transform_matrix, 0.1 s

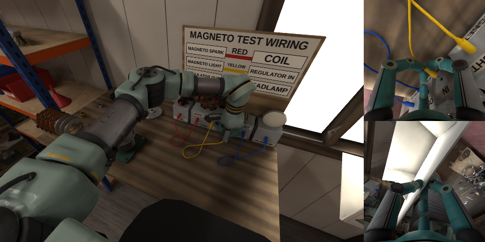R 389 -524 322, 0 0 -100, -100 2 0, 0, tips 0 -11 146, 4 2 146, -5 2 145. L 573 25 30, 5 0 -100, 51 86 3, 9, tips 0 13 133, 9 -6 131, -10 -8 132. Base. Head 23 42. Camera 103 29 507, 69 29 -67, 38 -92 0
right matrix: -0.020 -1.000 -0.004 0.389 -1.000 0.020 0.002 -0.524 -0.002 0.004 -1.000 0.322; gripper: 0.000; thumb: 0.000 -0.011 0.146; index: 0.004 0.002 0.146; middle: -0.005 0.002 0.145
left matrix: -0.857 0.512 0.053 0.573 0.513 0.859 -0.002 0.025 -0.046 0.026 -0.999 0.030; gripper: 0.009; thumb: 0.000 0.013 0.133; index: 0.009 -0.006 0.131; middle: -0.010 -0.008 0.132
base: 0.000 0.000 0.000
head: 0.395 0.728

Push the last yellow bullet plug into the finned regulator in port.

right matrix: -0.020 -1.000 -0.002 0.389 -1.000 0.020 0.002 -0.524 -0.002 0.002 -1.000 0.323; gripper: 0.034; thumb: 0.000 0.015 0.129; index: -0.027 -0.016 0.116; middle: 0.026 -0.015 0.116
left matrix: -0.857 0.512 0.053 0.581 0.513 0.859 -0.001 0.026 -0.046 0.026 -0.999 0.029; gripper: 0.000; thumb: 0.000 0.009 0.131; index: 0.009 -0.005 0.130; middle: -0.007 -0.004 0.130
head: 0.393 0.727
